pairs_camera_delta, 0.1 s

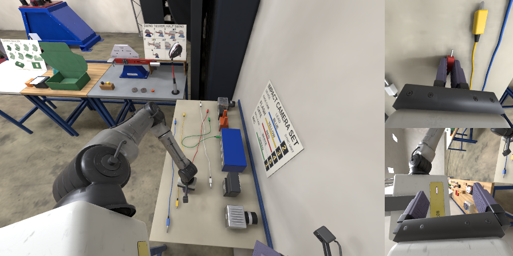R 140 267 285, -84 -28 46, 31 46 84, 94. L -32 349 803, -5 77 64, -97 -19 15, 13. Base. Head 69 52. Camera 1663, 0 -62 -78

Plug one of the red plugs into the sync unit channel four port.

R: position x=+0 y=+0 z=+0 | L: position x=-2 y=+1 z=-11 rotation rx=+0.0 ry=-0.6 rz=-0.8 grip=-13 | head pan=-0.1 tilt=+0.0
